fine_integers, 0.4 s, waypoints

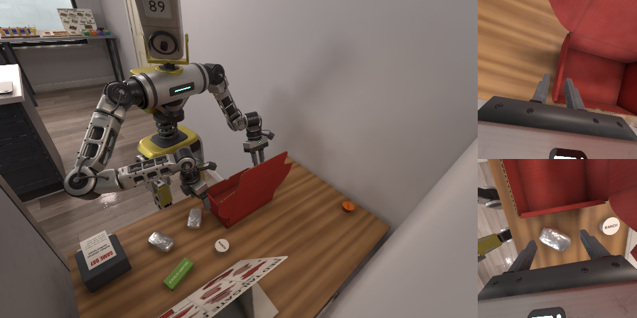R 363 -145 909, 13 17 -98, 99 -11 11, 85. L 406 176 932, 42 -10 -90, -16 -99 3, 30. Base. Camera 806 -519 1567, -47 63 -61, 76 65 8
36302,-14457,90947,-22869,-20663,-3276,8492,40619,17647,93208,29879,-2365,6803,2981,0,0,0

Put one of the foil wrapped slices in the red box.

36603,-17210,88066,-14408,-27276,-849,8892,40621,17660,93162,29878,-2363,6798,2981,-4,-1,0
